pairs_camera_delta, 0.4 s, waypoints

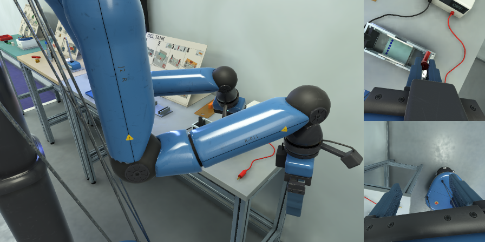R 256 159 604, 14 83 53, -41 54 -73, 94. L 178 3 942, 26 54 80, 87 22 -44, 15. Base. Camera 619, -3 -85 -52

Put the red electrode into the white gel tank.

R: position x=+0 y=+0 z=+0 | L: position x=-2 y=+5 z=+1 rotation rx=+1.7 ry=+0.7 rz=-1.3 grip=-5 | base forward=+0 left=+0 turn_left=+0.0
